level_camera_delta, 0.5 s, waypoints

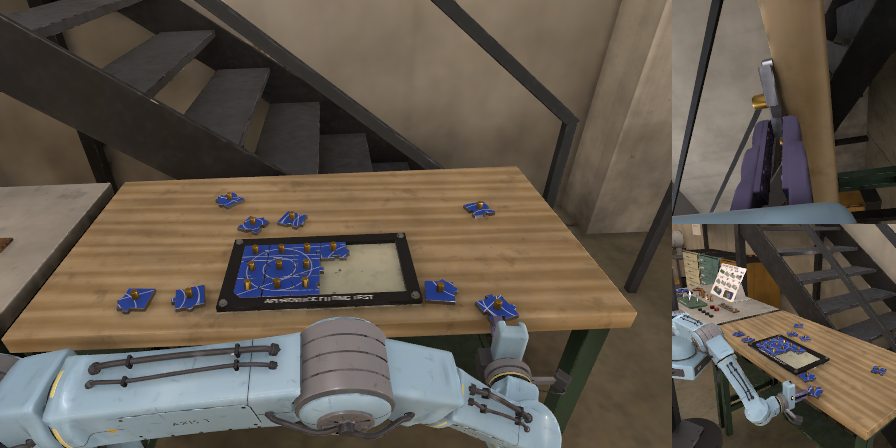R 264 593 538, 12 0 99, 0 100 0, 9. Base. Camera 594, -2 56 83, 100 3 0

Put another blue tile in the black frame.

R503466526500500500491 B500500500
